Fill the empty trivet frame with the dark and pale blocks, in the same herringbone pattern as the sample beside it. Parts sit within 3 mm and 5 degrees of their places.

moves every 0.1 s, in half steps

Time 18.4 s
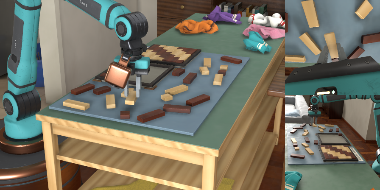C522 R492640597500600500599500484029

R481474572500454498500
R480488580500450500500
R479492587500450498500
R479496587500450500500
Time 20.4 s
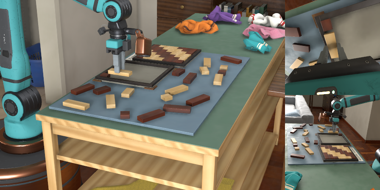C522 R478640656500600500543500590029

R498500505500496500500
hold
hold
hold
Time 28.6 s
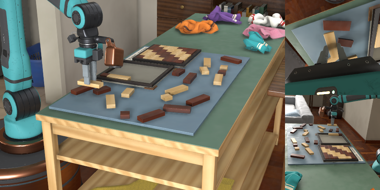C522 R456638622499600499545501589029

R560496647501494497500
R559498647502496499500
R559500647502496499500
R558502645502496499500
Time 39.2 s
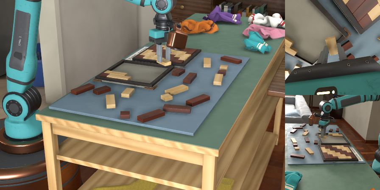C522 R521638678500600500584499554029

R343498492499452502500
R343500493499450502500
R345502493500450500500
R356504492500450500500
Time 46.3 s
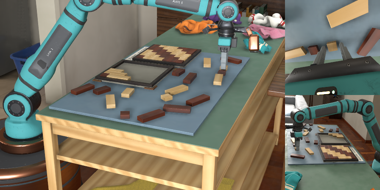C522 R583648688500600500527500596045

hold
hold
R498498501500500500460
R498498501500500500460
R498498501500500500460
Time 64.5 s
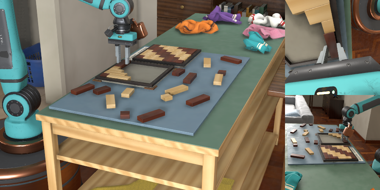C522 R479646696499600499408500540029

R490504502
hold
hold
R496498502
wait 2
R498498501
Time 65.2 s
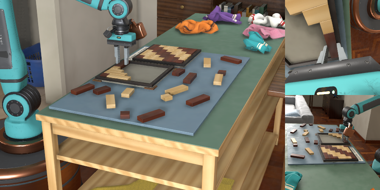C522 R478646696500600500408500540029

R500498500
hold
hold
R500498500500500500516
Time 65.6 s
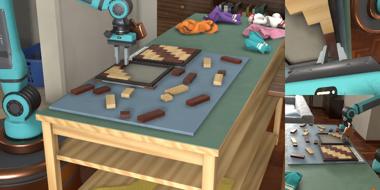C522 R478646696500600500408500540030

hold
hold
hold
R498492501
R498480501
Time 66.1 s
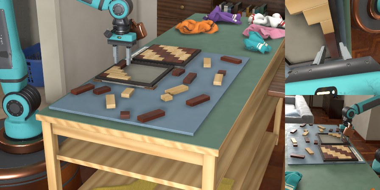C522 R479646696500600500408500540045

R494468492
R485458476500504500500
R472458451500508500500
R461464426500512500500
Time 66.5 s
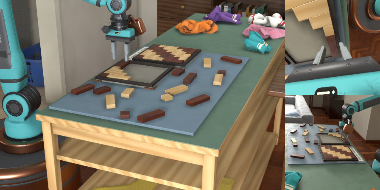C522 R476640692500600500409500542045

R450476404500514500500
R441486386500514500500
R435494374500516500500
R431498369498516501500
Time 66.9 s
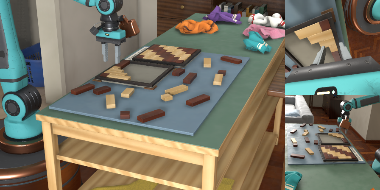C522 R468638675500600501413500549045

R429498368498516501500
R429498368498514501500
R429500365498514501500
R429502365498516501500
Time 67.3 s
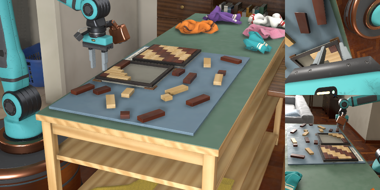C522 R457638654500600501417500556045

R433508371498516501500
R438512384497516500500
R450518405496514501500
R461520427496512501500
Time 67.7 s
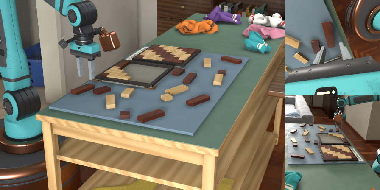C522 R448640636501600501422500563045

R474520452
R485514473498504501500
hold
hold
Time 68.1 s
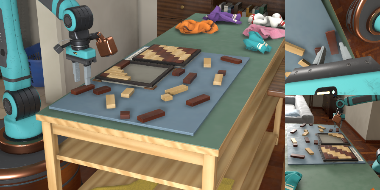C522 R446643631500600500424500565045

hold
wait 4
R498510504
R497522505500502500500
R497530505
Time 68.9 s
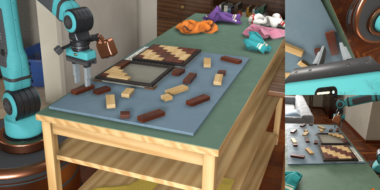C522 R446644631500600500424500565045

R495528504
hold
R498506501
hold
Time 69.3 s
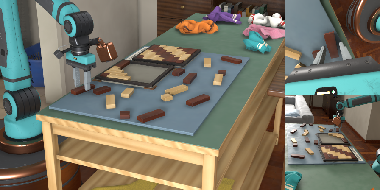C522 R445648632500600500424500566045

hold
hold
R498498501500500500460
R498498501500500500460
R498498501500500500460
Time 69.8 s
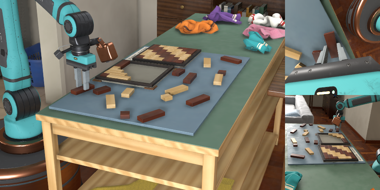C522 R445648632500600500424500566029

R498498501500500500490
R498498501500500500490
R498498501500500500490
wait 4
R498484501
R500470503
R507454515499498498500
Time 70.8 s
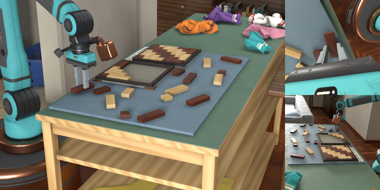C522 R446645632500600500424500566029

R519448531499494498500
R534452555500490500500
R548462575500486500500
R561476592500486500500
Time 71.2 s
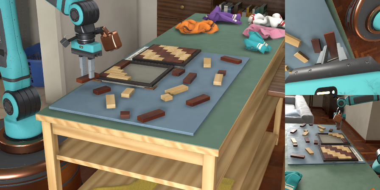C522 R451639640500600500421500561029

R568486605502484499500
R572494611502484499500
R574496615502484499500
R575498616502484499500
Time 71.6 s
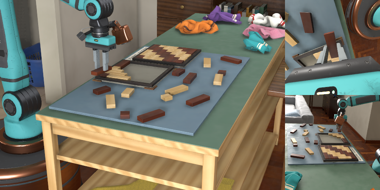C522 R462638657500600499416500554029

R574498616502484499500
R575500616502484499500
R573502615502484499500
R569506605502486499500
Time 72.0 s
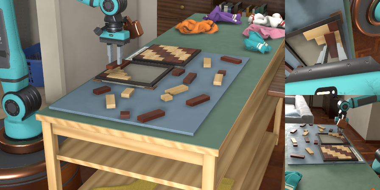C522 R474638674500600499412500547029

R561512592502486499500
R548514572502486499500
R535516552
R520512533502492499500
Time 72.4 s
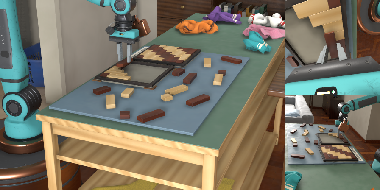C522 R482640686500600500409500541029

hold
hold
hold
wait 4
R497504499
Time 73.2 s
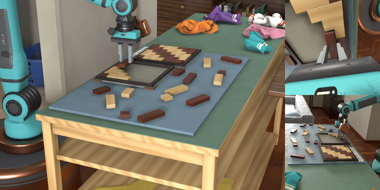C522 R483641687500600500408500540029

R497510499
R497518499
R497522499
R495518498
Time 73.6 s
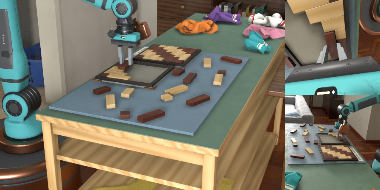C522 R483644687500600500408500540029

R489512496
hold
R490500498
hold
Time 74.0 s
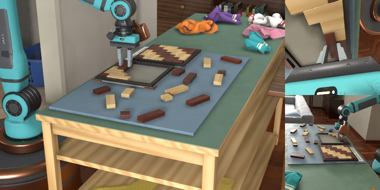C522 R482645687500600501408500540029

hold
R497500499
R498500501
hold
hold
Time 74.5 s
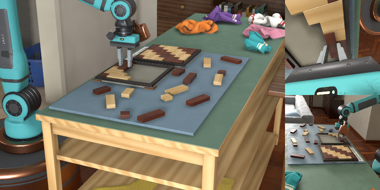C522 R482645687500600500408500540029

R498498501500500500516
hold
hold
hold
R500496500
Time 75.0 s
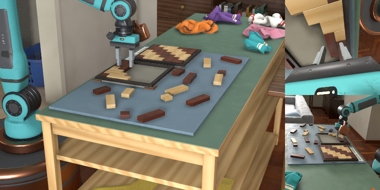C522 R482645687500600500408500540045

R500486500
R502476499
R515466494
R531462486
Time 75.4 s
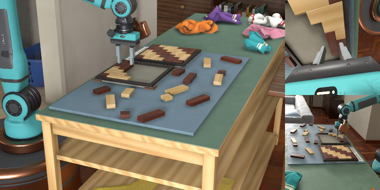C522 R483642686500600500408500540045

R559468474
R582474464500498500500
R602484453
R616492447
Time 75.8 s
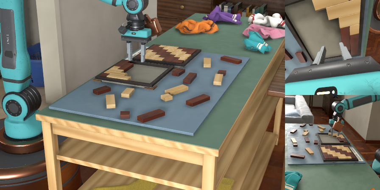C522 R496638680500600501408500539045

R624496444500498500500
R628498443
R630498442497498499500
R628500443497498499500
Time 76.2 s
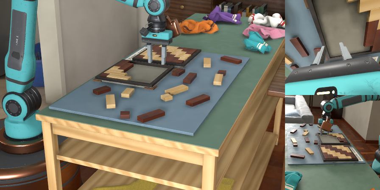C522 R516638671499600500408499539045

R628502444
R627504445499496498500
R618508449
R603514456
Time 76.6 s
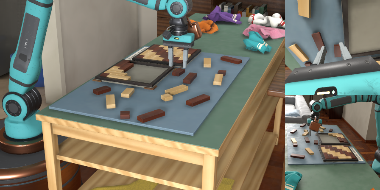C522 R536639663500600500407500537045

R578520464
R556522473
R533516485
hold
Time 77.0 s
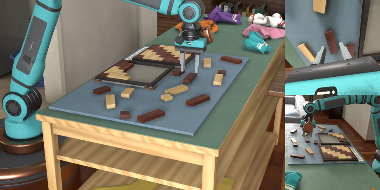C522 R545643659500600500407500537045

hold
hold
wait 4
R498510501
R496522501
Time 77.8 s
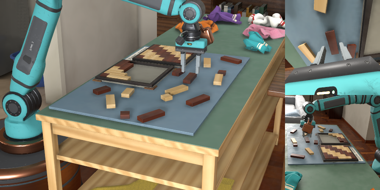C522 R546643658500600500407500537045

R496530501
R498528501
R498516501
hold
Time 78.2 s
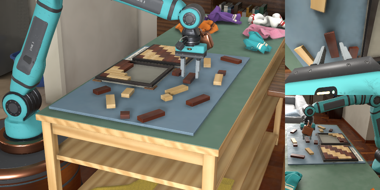C522 R546648658500600500407500537045

hold
hold
R498498501500500500460
R498498501500500500460
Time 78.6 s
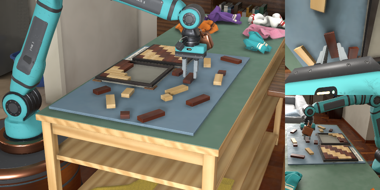C522 R545648658500600500407500537029

R498498501500500500470
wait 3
R498484501
R496470501
R481454507
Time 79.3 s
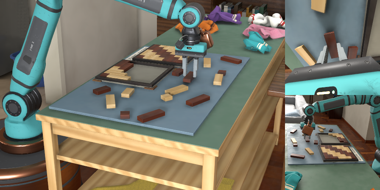C522 R545646658500600500407500537029

R460446514
R432450523
R407460531
R384474538500502500500
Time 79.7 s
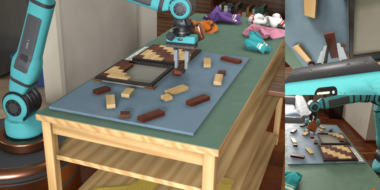C522 R537639661500600500407500537029

R368486542
R359494545
R355498548501502502500
R355498548
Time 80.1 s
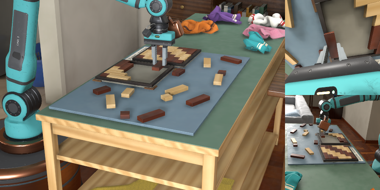C522 R516638668501600500407501538029

R357500545501502502500
R368504541
R383510537500502500500
R410514529
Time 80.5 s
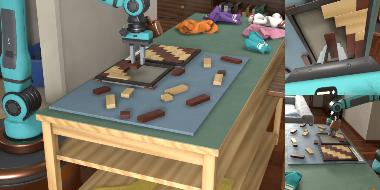C522 R493639675500600500408501539029

R435516521
R460510513501502502500
R479506507
hold
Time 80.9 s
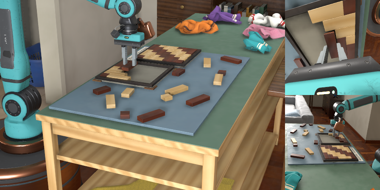C522 R487641677500600500408500539029

hold
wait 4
R498504501
R500510500499502498500
R500518500
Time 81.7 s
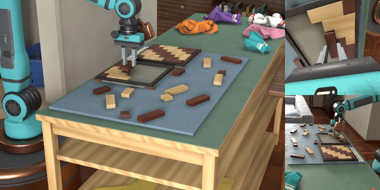C522 R487642677500600500408500540029

R498520501
R493516499500500500500
R488510499
R489504496
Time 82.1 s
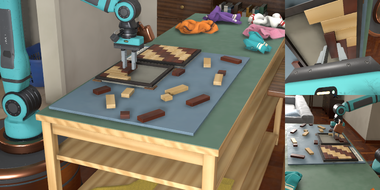C522 R486645677500600500408500540029

hold
hold
R498500501
hold
hold
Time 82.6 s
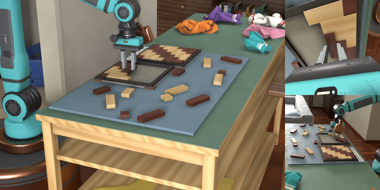C522 R486645677500600500408500540029

R500500500500500500516
hold
hold
hold
R499494503
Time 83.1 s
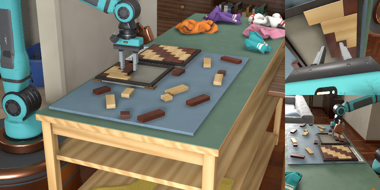C522 R486645676500600500408500540045

R499486503
R500474500
R510466487500504500500
R522462471500506500500
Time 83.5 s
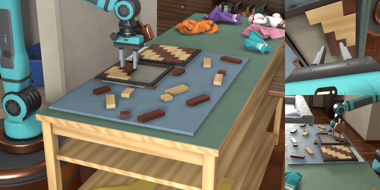C522 R486643676500600500408500540045

R543466448500512500500
R560474429500514500500
R574484410500516500500
R585492397500516500500
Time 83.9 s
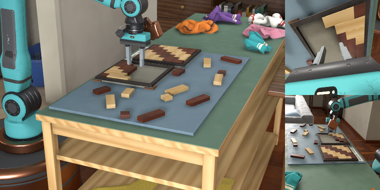C522 R495638667500600500411500547045

R589496390500516500500
R593498387499516498500
R592498388497518499500
R593498388497518499500
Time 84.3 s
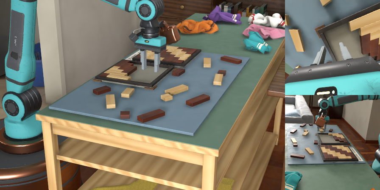C522 R509638649500600501416499554045

R592498388497518499500
R593498388499516498500
R592498389499516498500
R594498389500516500500
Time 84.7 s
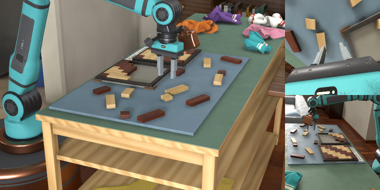C522 R524638631500600501422500562045

R594500390500516500500
R591504390498516501500
R585510399497516500500
R573514411497516500500
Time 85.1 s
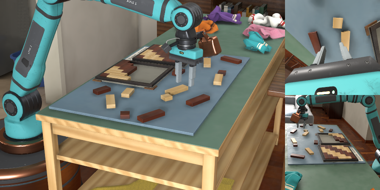C522 R539639614499600501428499569045

R557518432499514499500
R541520451499512499500
R524516473
hold
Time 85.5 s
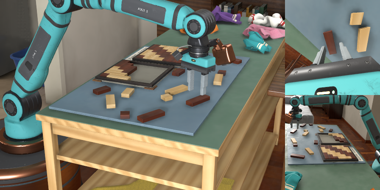C522 R547642604500600500433499574045

hold
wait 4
R499496504
hold
hold
